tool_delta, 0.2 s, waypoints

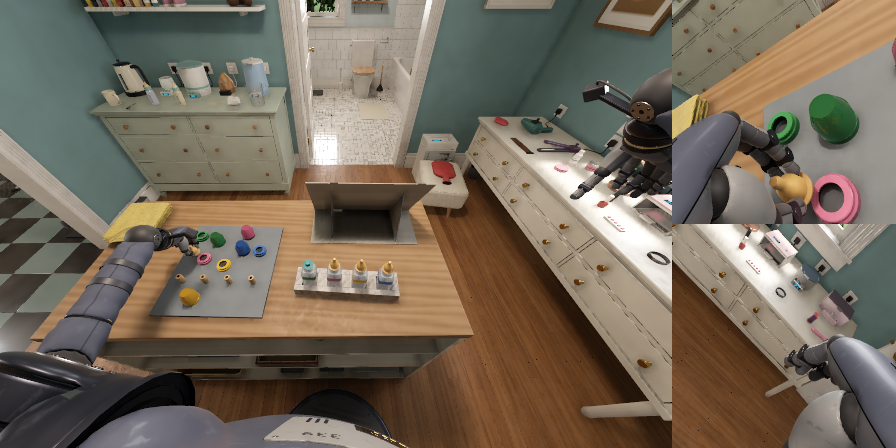R 556 301 370, 0 100 -1, 97 0 23, 96, tips 15 -12 123, 21 106 124, 4 106 125, -13 107 122, -28 104 102. L -504 644 463, 0 100 1, 25 1 -97, 18, tips 15 -29 124, 24 -62 125, 6 -62 125, -10 -41 57, -21 -40 52. Base. Camera 706, 0 74 67, 100 0 0

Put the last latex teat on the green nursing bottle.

R500501500t500500500 L545523481500501512485t501488497i499506498m500505498r499499500l500500500 B500500500
